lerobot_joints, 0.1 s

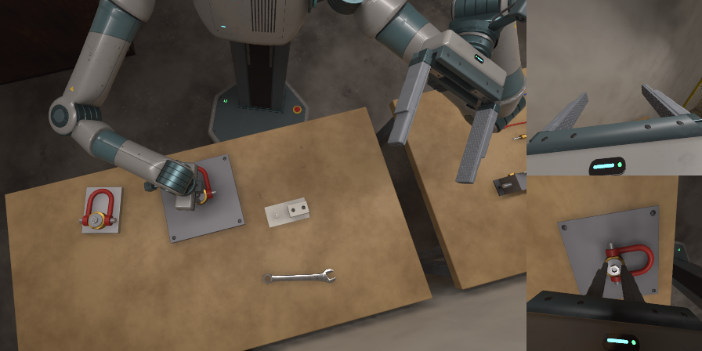R joints 61 30 -72 107 -113 100 157, 553 -117 935, 0 0 -100, -100 -9 0, 30. L joints 66 57 0 140 64 -91 -116, 533 343 1518, 97 -23 -7, -19 -90 40, 128. Torso joints 813. Camera 694 118 1976, -22 -3 -98, -13 99 0
{"right_j1.pos": 61.4, "right_j2.pos": 29.7, "right_j3.pos": -72.0, "right_j4.pos": 107.2, "right_j5.pos": -112.9, "right_j6.pos": 99.6, "right_j7.pos": 156.5, "right_grip.pos": 23, "left_j1.pos": 66.4, "left_j2.pos": 56.7, "left_j3.pos": 0.2, "left_j4.pos": 139.5, "left_j5.pos": 63.5, "left_j6.pos": -91.5, "left_j7.pos": -116.1, "left_grip.pos": 100, "t1.pos": 813.1}

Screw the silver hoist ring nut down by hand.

{"right_j1.pos": 63.4, "right_j2.pos": 30.2, "right_j3.pos": -74.7, "right_j4.pos": 107.1, "right_j5.pos": -111.6, "right_j6.pos": 97.7, "right_j7.pos": 135.6, "right_grip.pos": 23, "left_j1.pos": 66.3, "left_j2.pos": 56.7, "left_j3.pos": 0.2, "left_j4.pos": 139.6, "left_j5.pos": 63.5, "left_j6.pos": -91.4, "left_j7.pos": -116.1, "left_grip.pos": 100, "t1.pos": 813.2}
